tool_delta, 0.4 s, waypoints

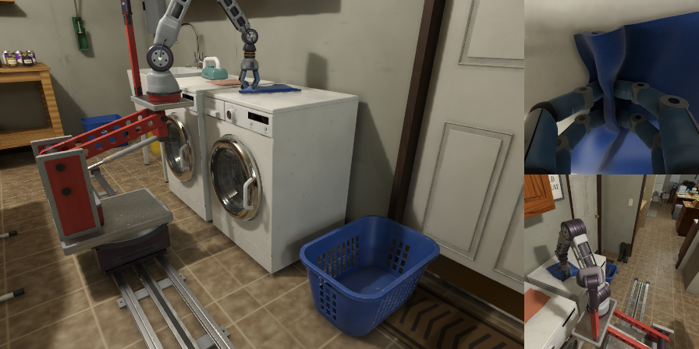R -67 254 1797, -2 100 0, 94 2 33, 4, tips 18 -13 143, 18 8 141, -18 8 142, -18 -13 143. Base. Camera 1122, 0 39 92, 100 0 0

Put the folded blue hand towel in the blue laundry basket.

R499497451500500500496t501529483i500465476m500463475r500542472
